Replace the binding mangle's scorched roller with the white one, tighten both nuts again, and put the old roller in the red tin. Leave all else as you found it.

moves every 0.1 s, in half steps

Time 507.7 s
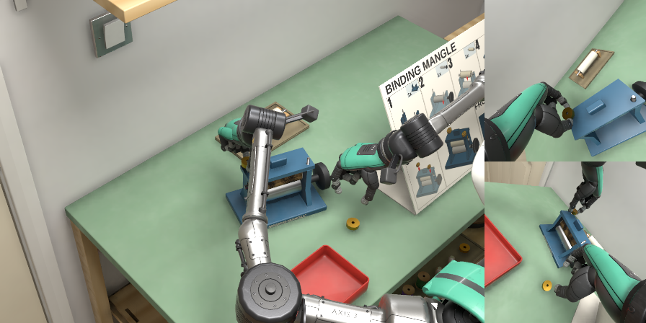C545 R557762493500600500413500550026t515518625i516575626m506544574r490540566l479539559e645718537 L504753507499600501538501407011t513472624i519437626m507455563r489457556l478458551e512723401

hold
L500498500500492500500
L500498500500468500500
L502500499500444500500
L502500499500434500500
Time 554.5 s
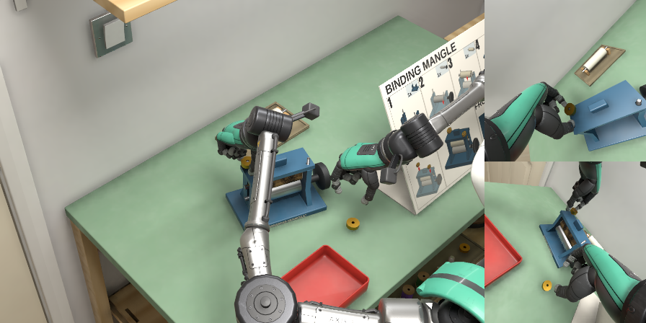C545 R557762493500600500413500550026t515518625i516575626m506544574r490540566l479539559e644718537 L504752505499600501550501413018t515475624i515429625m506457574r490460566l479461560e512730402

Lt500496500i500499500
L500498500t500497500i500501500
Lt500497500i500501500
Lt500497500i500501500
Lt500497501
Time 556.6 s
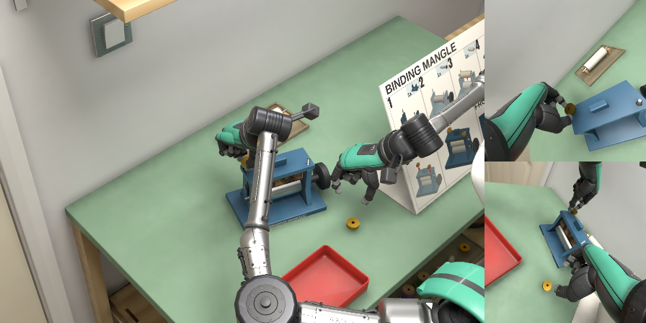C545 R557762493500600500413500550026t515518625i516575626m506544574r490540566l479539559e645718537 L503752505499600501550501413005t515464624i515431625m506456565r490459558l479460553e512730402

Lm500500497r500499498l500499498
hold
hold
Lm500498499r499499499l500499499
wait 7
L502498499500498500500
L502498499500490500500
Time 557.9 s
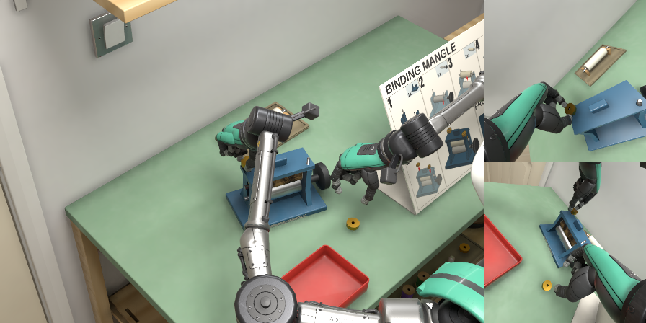C545 R557762493500600500413500550026t515518625i516575626m506544574r490540566l479539559e645718537 L503752505499600501551501414006t515463624i515431625m506455562r490458556l478458551e512730402

L502498499500482500500
L502498499500480500500
L501498502500478500500
L501498502500478500500
L503498501500478500500
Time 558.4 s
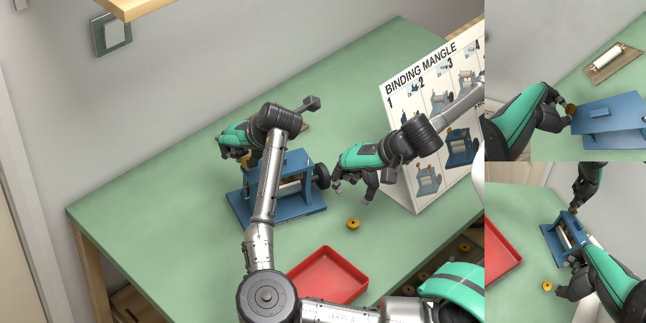C545 R557762493500600500413500550026t515518625i516575626m506544574r490540566l479539559e644718537 L503752505499600501566501425005t513463624i515432625m506455562r490458556l478458551e512730404

L502498499500478500500t504486495i502513496r500499500
L500498500500478500500t504483494i502515495
L500498500500478500500t505482493i502516495
L501498502500478500500t505479492i502517495
L500498500500478500500t506477491i503519494
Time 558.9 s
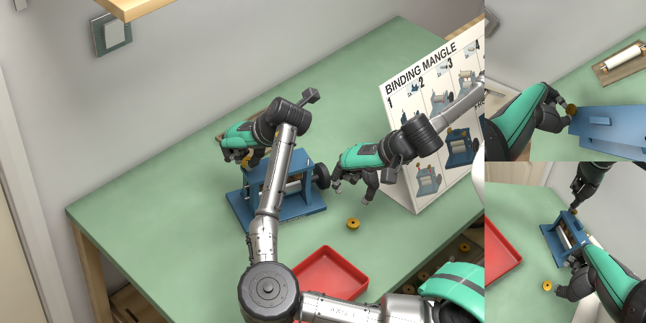C545 R557762493500600500413500550026t515518625i516575626m506544574r490540566l479539559e644718537 L503752504500600501580501440004t513463624i515434625m506455562r490457556l478458551e513729407

L500498500501478502500t506475490i503520493
L502498503501478502500i503518494
L506498501500478500500t507480491
L504498500500478500500
L507496503500480500500t505485493i503514494
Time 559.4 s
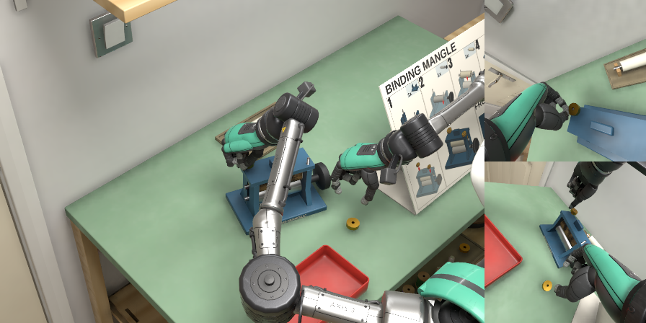C545 R557762493500600500413500550026t515518625i516575626m506544574r490540566l479539559e644718537 L503753503499600501591502458000t513451620i516442623m506455562r490457556l478458551e514729410

L504498502500480500500t505486494
L503498498500478500500t501513506i498491503m500502512r500503510l501503509
L503498498500478500500t502513506i498494502
L503500498500478500500t503504502i500504499m500501507r500501506l501501506
L502502499499478498500t504487494i503518493m500499498r500499498l500499498
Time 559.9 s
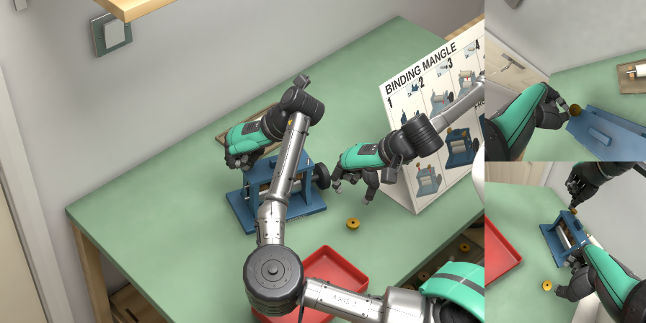C545 R557762493500600500413500550026t515518625i516575626m506544574r490540566l479539559e645718537 L503752503499600502597502477000t514454622i516441624m506457573r490460565l479461559e515728414

L500502500499478498500t504481491i503521492m500500497r500500497l501500497
L500498500501506502500t504483492m500500497r500500497l500500498
Lm500500497r500500497l500500498
L502498499500508500500m500500497l500500498
Lt505486493m500500497r500499497l501499498
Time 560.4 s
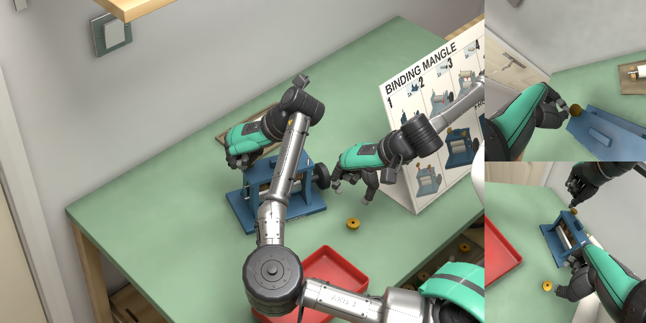C545 R557762493500600500413500550026t515518625i516575626m506544574r490540566l479539559e645718537 L503752503499600502597502477000t513450621i516445623m507456567r490459560l479460554e515728415

Lm500500497r500499497l500499498
Lt505487494i503514494
Lt503498499i501506498m500500502r500501501l501501501
Lt502516503i499493501m500500505r500502504l501501504
Lt502526504i498486502r500501506l500501503
Lt501523503r500500505l500500502
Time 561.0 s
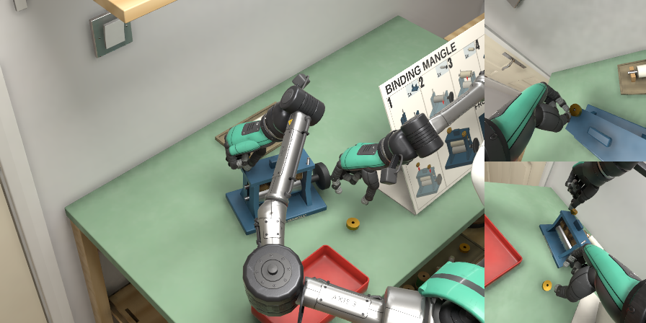C545 R557762493500600500413500550026t515518625i516575626m506544574r490540566l479539559e645718537 L503752503499600502597502477000t514462623i516438624m507456569r490460562l479461556e515728415

Lt501517501m499500502l500500502
Lt500506500m499500502r500500502
Lt501501500m500500502r500500502l500500502
Lt500499500m500500502l500500502
Lm500500502
Lm500500502
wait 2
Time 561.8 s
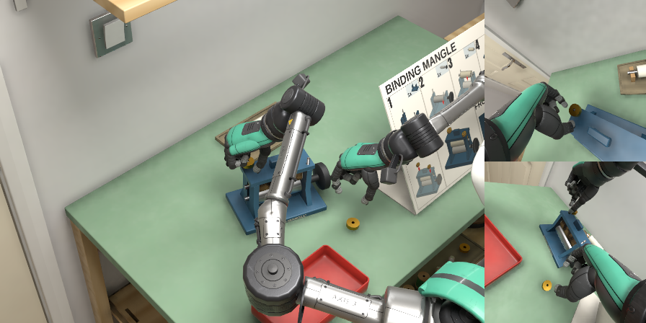C545 R557762493500600500413500550026t515518625i516575626m506544574r490540566l479539559e645718537 L503752503499600502597502477019t515477624i515430625m506457574r490460566l479461559e515728415

hold
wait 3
L500500500500508500500
L503500501500530500500
L506500501500552500500
L506498499500562500500
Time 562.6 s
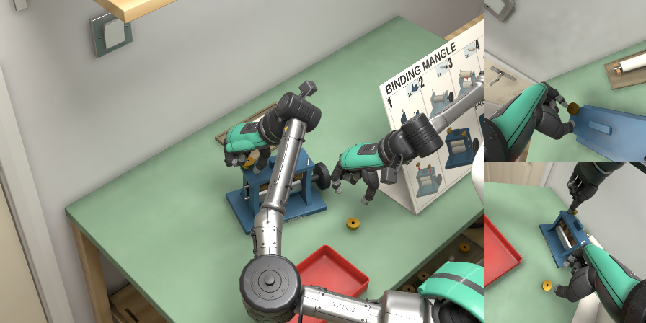C545 R557762493500600500413500550026t515518625i516575626m506544574r490540566l479539559e645718537 L504752503499600502588502453019t515477624i515430625m506457574r490460566l479461559e514729410

L506498499500564500500
L506498499500564500500
L506500499500564500500i500501500
L506500499500564500500
L507500500502564499500i501505499
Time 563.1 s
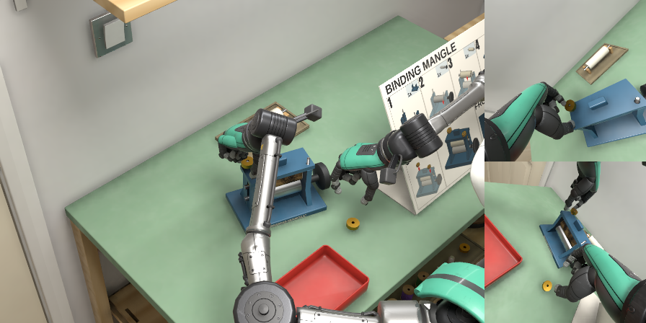C545 R557762493500600500413500550026t515518625i516575626m506544574r490540566l479539559e644718537 L504752502499600501548502412021t515477624i514425626m506456574r490460566l479461559e512733401

L503498501500484500500
Li502509499
Li502510499
Li502510499
Li502511499
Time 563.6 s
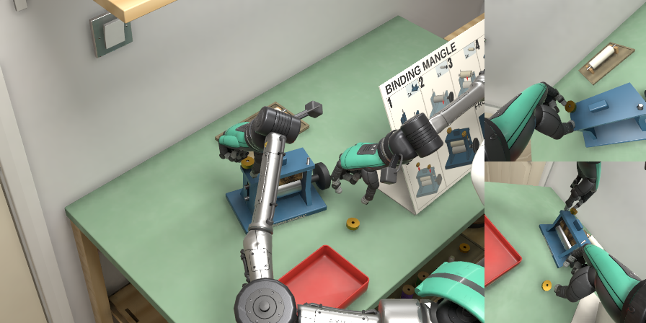C545 R557762493500600500413500550026t515518625i516575626m506544574r490540566l479539559e645718537 L504752503499600501559502419021t515477624i515426626m506456574r490460566l479461559e512733402

Lt500506500i501505499
L506498499500496500500t500510500i501499499
L506498499500492500500i501498499
L503498498500490500500i501498499
L502498499500490500500i501499500
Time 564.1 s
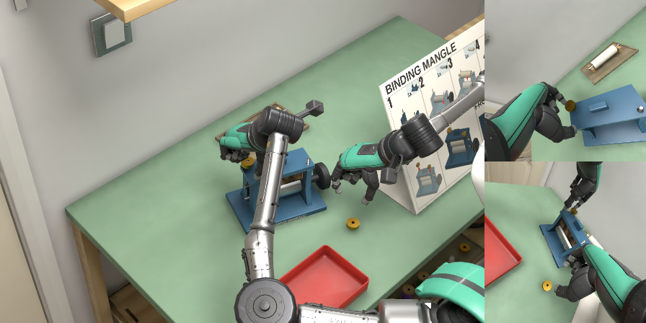C545 R557762493500600500413500550026t515518625i516575626m506544574r490540566l479539559e645718537 L504752502499600501563502422032t515486624i516422625m506456574r490460566l479461559e512733402

L500498500500490500500
L500498500500492500500i500499500
L500500500500492500500
L502500499500492500500i499498500
L502498499500492500500
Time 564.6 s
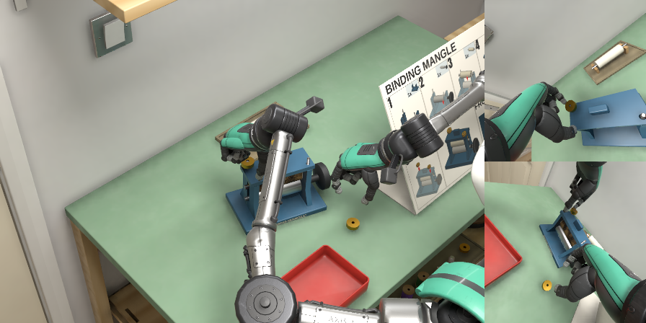C545 R557762493500600500413500550026t515518625i516575626m506544574r490540566l479539559e645718537 L505752503499600501568502427033t515487624i515421625m506456574r490460566l479461559e512732403

L500498500
hold
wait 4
L499500498
hold
hold
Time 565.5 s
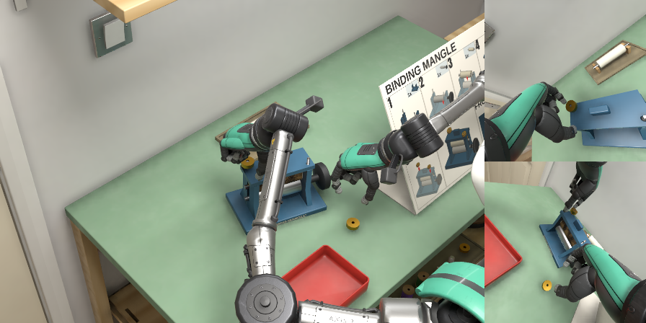C545 R557762493500600500413500550026t515518625i516575626m506544574r490540566l479539559e645718537 L504752502499600501569502428034t515487624i515420625m506456574r490460566l479461559e512732403

hold
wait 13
L500500500500510500500
L503500501500526500500
L504498502500538500500
L504498502500542500500
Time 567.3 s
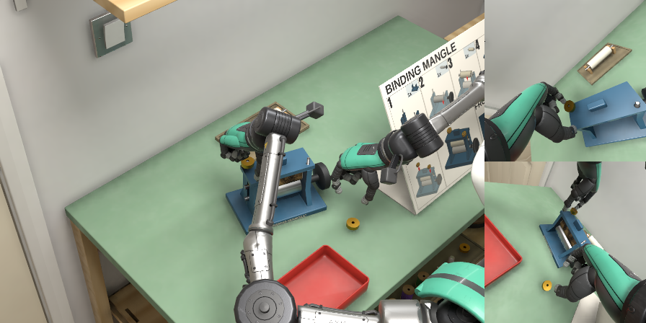C545 R557762493500600500413500550026t515518625i516575626m506544574r490540566l479539559e645718537 L505752503499600501553502415034t515487624i515420625m506456574r490460566l479461559e512733402

L503498501500544500500
L503500501500544500500
L504500500500534500500
hold
Li500503500
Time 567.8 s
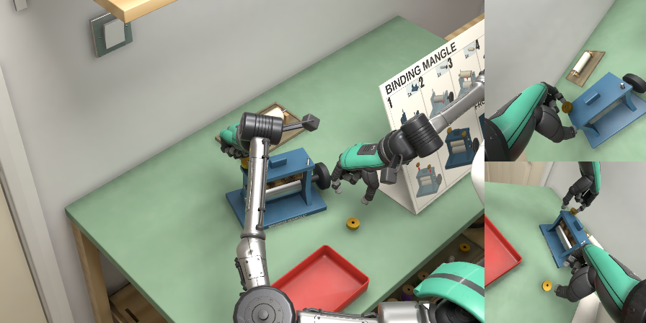C545 R557762493500600500413500550026t515518625i516575626m506544574r490540566l479539559e645718537 L505752503499600501529502404035t515487624i515418625m506456574r490460566l479461559e512735400

hold
hold
L503498501i501504501
hold
L502498499500502500500i501505500
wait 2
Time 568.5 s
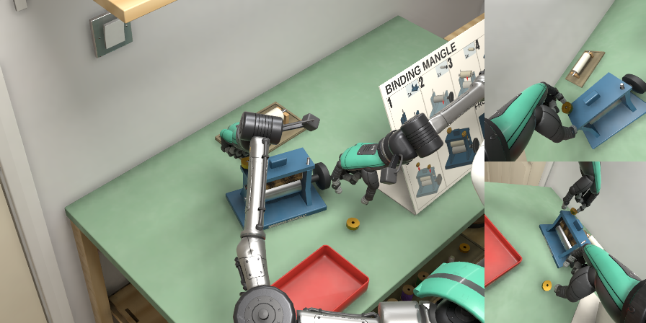C545 R557762493500600500413500550026t515518625i516575626m506544574r490540566l479539559e645718537 L505752503499600501528502404034t515487624i515419626m506456574r490460566l479461559e512735400

L502500499
Lt500495500i500501500
Li500500499
Li500500499
Lt500496500i500501500
Li500501500
Lt500497500
Lt500497500i500501500
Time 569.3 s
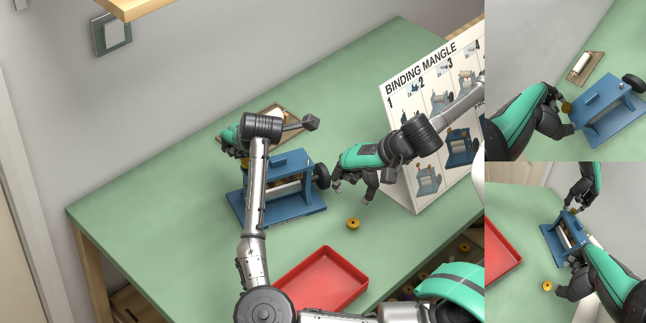C545 R557762493500600500413500550026t515518625i516575626m506544574r490540566l479539559e644718537 L505752503499600501528501404027t515479624i515418625m506456574r490460566l479461559e512735400

Lt500497500
Lt500497500
Lt500497500
Lt500497500
Lt500497500
Lt500497500
Lt500497500
Lt500497500
Lt500497500
Lt500497500
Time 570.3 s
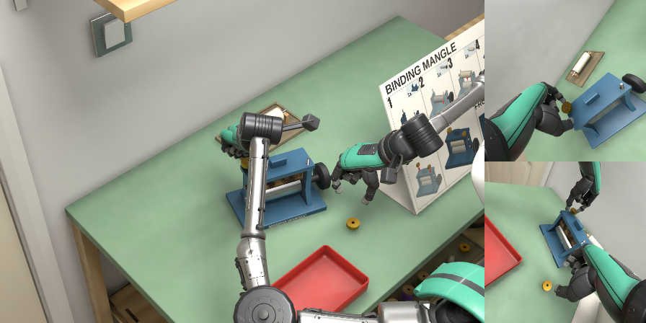C545 R557762493500600500413500550026t515518625i516575626m506544574r490540566l479539559e645718537 L505752503499600501528501404018t515470624i515418625m506456574r490460566l479461559e512735400

Lt500497500
hold
Lt499498500
Lt499498500
Lt500497500
Lt500497500
Lt500497500
Lt500497500
Lt500497500
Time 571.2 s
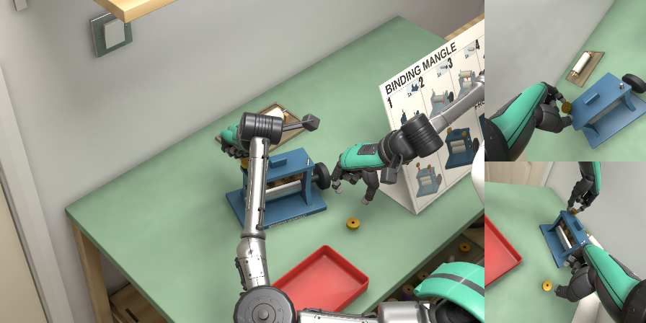C545 R557762493500600500413500550026t515518625i516575626m506544574r490540566l479539559e645718537 L505752503499600501528501404012t515464624i515418625m506456574r490460566l479461559e512735400

Lt500497500
Lt500497500
Lt500497500
Lt500497500
Lt500497500
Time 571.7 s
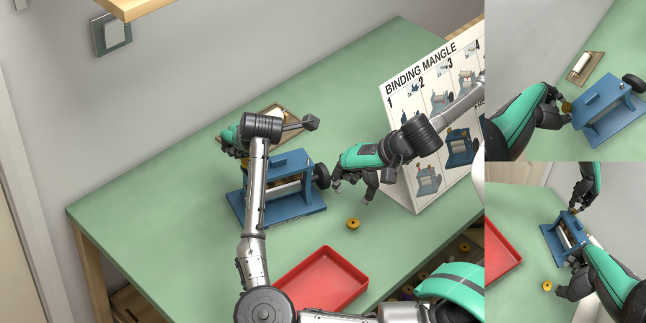C545 R557762493500600500413500550026t515518625i516575626m506544574r490540566l479539559e645718537 L505752503499600501528501404007t515459624i515418625m506456574r490460566l479461559e512735400

Lt501491496i501513499m500500499r500500499
Lt503475487i503531494m500500497r500500497l500500498
Lt506461473i506546483
Lt507459470i508550479m500500497r500500497l501500497
Lt507458470i508550478m500500497r500500497
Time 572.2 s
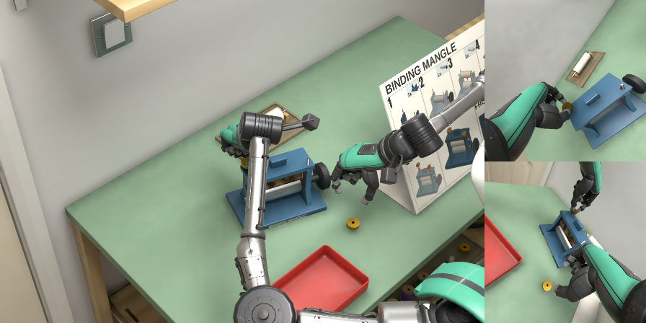C545 R557762493500600500413500550026t515518625i516575626m506544574r490540566l479539559e644718537 L505751503499600502528503404000t517441616i516429624m506456571r490460563l479461557e512734400

Lt505475481i505541481m500500497r500500497l501499498
L502506496t503483487i506540481m500500497r500500497l500500498
L501498497500500500500m500500497r500500497l500500498
Lt503483486m500500497l500500498
Lm500500497r500499498l500499498
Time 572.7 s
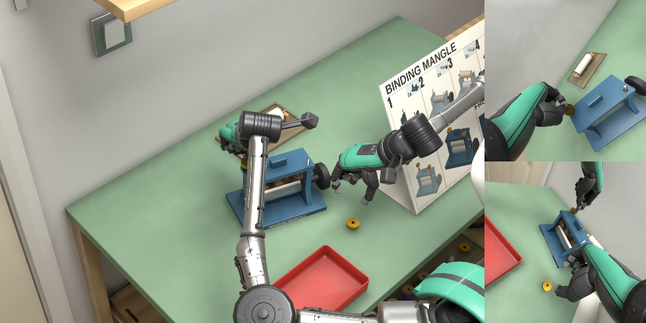C545 R557762493500600500413500550026t515518625i516575626m506544574r490540566l479539559e644718537 L505751504499600503529503404000t518435613i517431624m506454568r490460559l479460553e512734400

Lt503482485m500500497r500499498l500499498
hold
Lr500499499l500499499
Lt504480482i506542477m500501498l500499499
Lt497524511i498495501m500502503r500500504l500501503
Lt497517509i499504500m500503508r500501509l501502508
Lt500496498i503526491m500502505r500500506l501502506
Lt506467475i508544476m500501499r500499500l500500501
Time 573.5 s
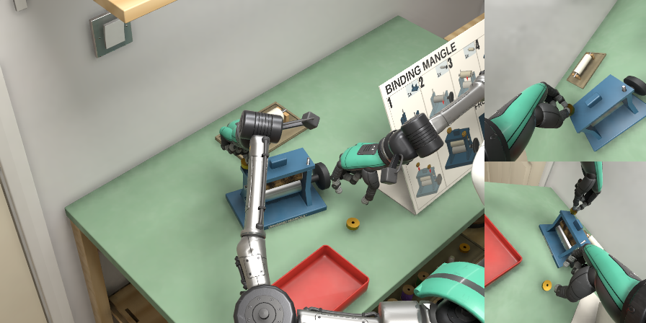C545 R557762493500600500413500550026t515518625i516575626m506544574r490540566l479539559e645718537 L505751504499600503528503404000t516446619i515431625m506456572r490460564l479461558e512734400

Lt507464469i509549470m500499497r500500498l500499497
L502496496t503484486i507538481m500500499l500500499
L502494496t499512504i502517496m500500502r500500502l500500502
L502490499t497537509i499497501m500500502r499500503
L502488499t497532509i499500501m500500502l500500502
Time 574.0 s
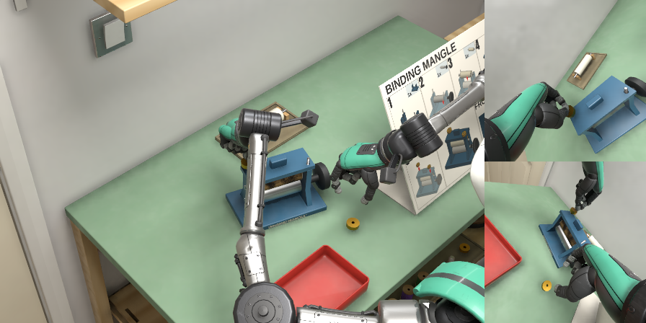C545 R557762493500600500413500550026t515518625i516575626m506544574r490540566l479539559e645718537 L505750505499600502528503404000t517450619i515435625m506456571r490459564l479460558e512734401

L501486502t498527505i499493501m500500502r500500502l500500502
L500490504t500517501i500490500
L500496507t500511500i500492500l500501501
L501498506m500501501
hold
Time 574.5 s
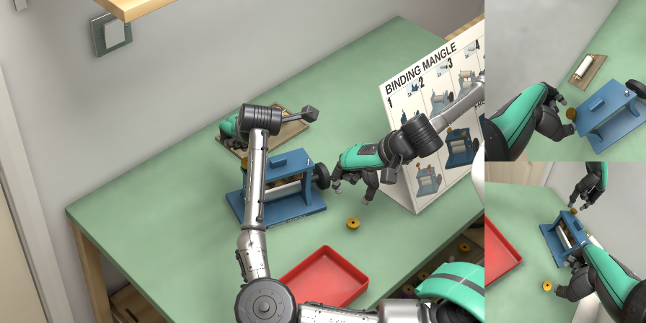C545 R557762493500600500413500550026t515518625i516575626m506544574r490540566l479539559e644718537 L505748506499600502528503404027t515482624i515424625m506456573r490459566l478461560e512733403

hold
hold
L500500500
hold
hold
L501500502
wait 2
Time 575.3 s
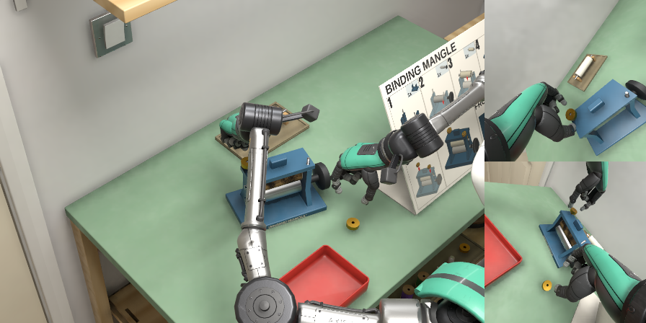C545 R557762493500600500413500550026t515518625i516575626m506544574r490540566l479539559e645718537 L505749506499600502528503404028t515483624i515424625m506457574r490459566l478461560e512733404

hold
L500502500
L500504500
L499508503
L499510503497498499500
L499512503
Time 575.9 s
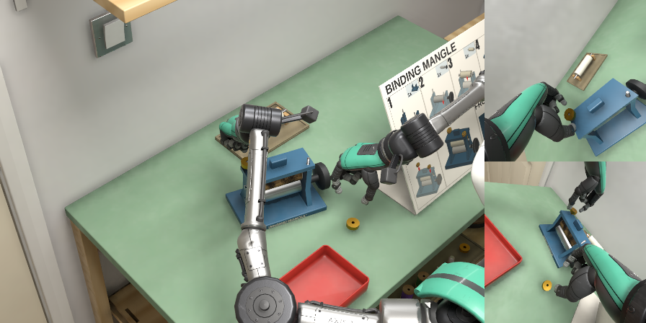C545 R557762493500600500413500550026t515518625i516575626m506544574r490540566l479539559e645718537 L505750507499600502529502404028t515483624i515424625m506457574r490459566l478461560e512734404

L499510503
L499510503499500498500
L499506503
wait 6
L502498499
hold
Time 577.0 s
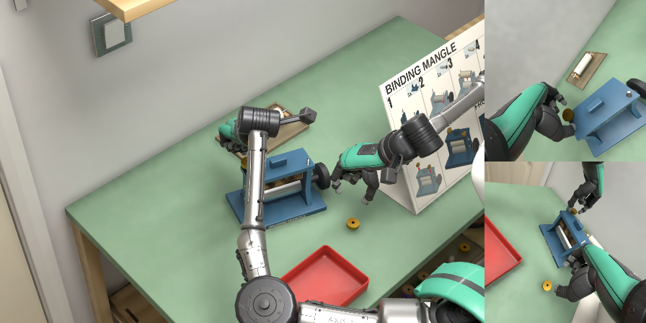C545 R557762493500600500413500550026t515518625i516575626m506544574r490540566l479539559e645718537 L505752507500600501529501404028t515483624i515424625m506457574r490459566l478461560e512735405

hold
hold
L498502497t500499500i500501500
L497504495t501487498i501512498m500500499r500500499l501499499
L498504497t500498500i500502500m500500501r500500501l501500500
L499504498t501492499i501508499m500499500r500501500
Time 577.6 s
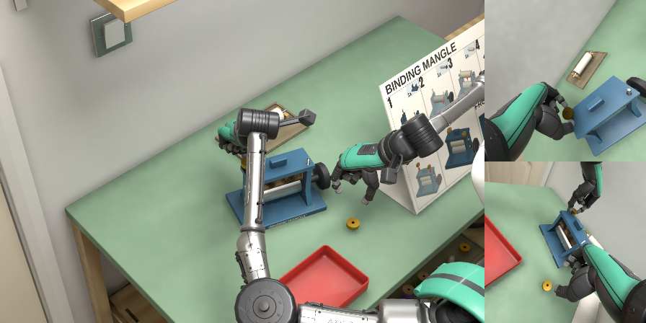C545 R557762493500600500413500550026t515518625i516575626m506544574r490540566l479539559e645718537 L504753507500600501529501404019t515477623i515429625m506457574r490459566l479461559e512735404

Lt502475493i503525492m500500498r500500498l500500498
Lt500496500i500505499m499500500r499500500l499500500
Lt499507502i499493502m500500501r500500501l500500501
Lt499508502i500491502l500500501
Lt500501501i500497501
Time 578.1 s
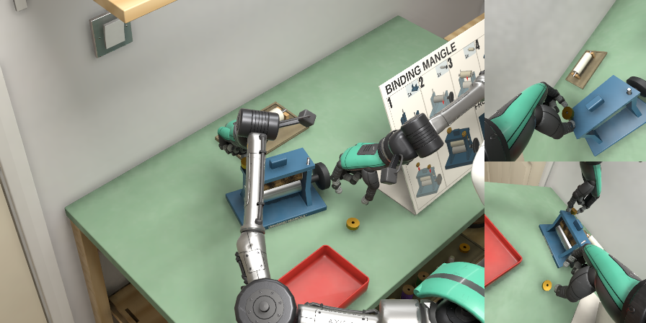C545 R557762493500600500413500550026t515518625i516575626m506544574r490540566l479539559e645718537 L504753507500600501529501404021t515478625i515428626m506456574r490460566l479461560e512735404

Lt501492499i501507499m500500499r500500499l500500499
Lt500495500i500503500m499500500r499500500l501500500
Lt500494500i500505500m500500501r499500500l500500501
Lt499500500i499504500m500500501r500500501
Li500505500
Lt500496499i500503499l500500499
Lt501491498i501507498m500500498r500500498l500500498
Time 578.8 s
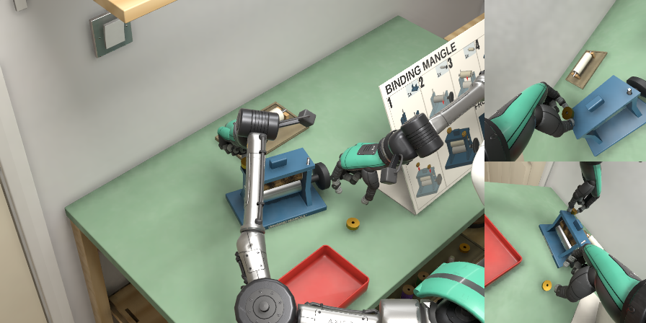C545 R557762493500600500413500550026t515518625i516575626m506544574r490540566l479539559e645718537 L504753507500600501529501404012t515473625i515435626m506456574r490460566l478461560e512735404

Lt501487497i502510497m500500497r500500497l501500497
Li501510497m500500497r500500497
Lm500500497r500500497l501499497
Lm500500497r500500497
Lm500500497r500500497l500500498
Lm500500497r500500497l500500498
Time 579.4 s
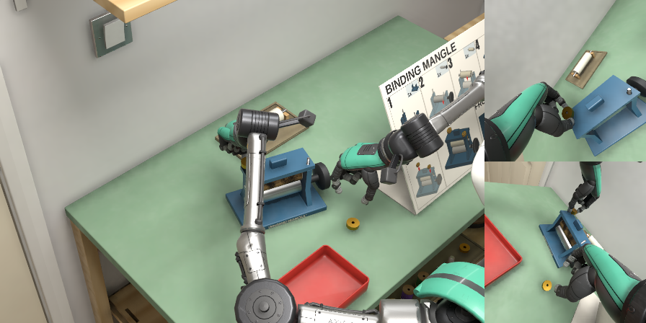C545 R557762493500600500413500550026t515518625i516575626m506544574r490540566l479539559e645718537 L504753507500600501529501404011t515471625i515435625m506456569r490460561l479460555e512735404

hold
Lm500500497r500499497l500499498
hold
Lm500500497r500499498l500499498
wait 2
Lm500499499r500499499l500499499
hold
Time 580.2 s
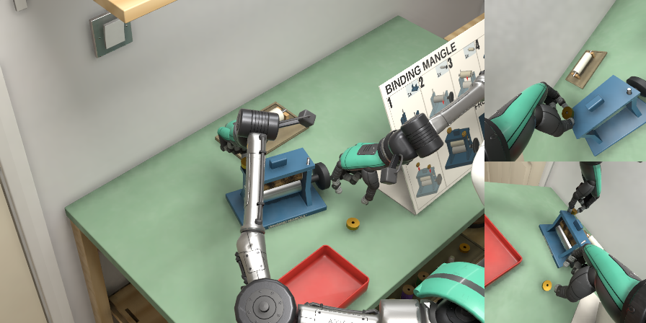C545 R557762493500600500413500550026t515518625i516575626m506544574r490540566l479539559e645718537 L504753507500600501529501404011t515471625i515435625m507455563r490458556l478458551e512735404

hold
Lr499498499
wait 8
L500498500500492500500
L500498500500480500500
L502500499500470500500
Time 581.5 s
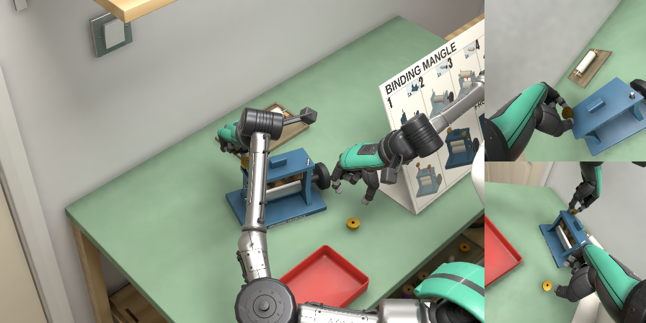C545 R557762493500600500413500550026t515518625i516575626m506544574r490540566l479539559e645718537 L504753507500600501538501408011t515471624i515435625m507455563r490457556l478458551e512735404

L500498500500468500500
L500498500500468500500
L500500500500468500500
L500500500500468500500
L500498500498468501500
